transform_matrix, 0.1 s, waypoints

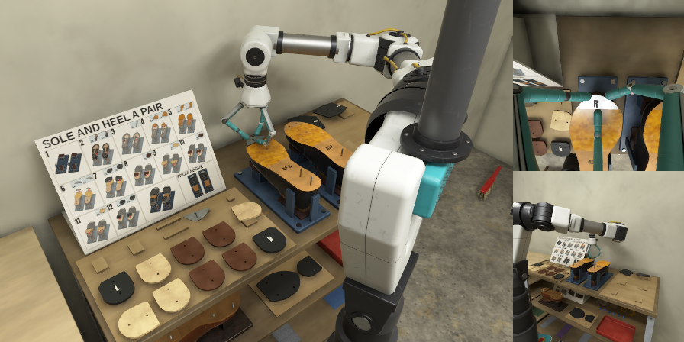R 494 -349 104, 3 0 -100, -77 -64 -2, 29, tips 0 -21 166, 18 9 168, -20 10 167. Base. Camera -67 510 823, 42 -66 -62, -84 -54 0
matrix: 0.643 -0.766 0.028 0.494 -0.766 -0.643 0.004 -0.349 0.015 -0.024 -1.000 0.104; gripper: 0.029; thumb: 0.000 -0.021 0.166; index: 0.018 0.009 0.168; middle: -0.020 0.010 0.167
base: 0.000 0.000 0.000

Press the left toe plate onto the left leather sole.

matrix: 0.643 -0.766 0.028 0.495 -0.766 -0.643 0.004 -0.349 0.015 -0.024 -1.000 0.105; gripper: 0.044; thumb: 0.000 -0.028 0.167; index: 0.025 0.014 0.168; middle: -0.024 0.013 0.167
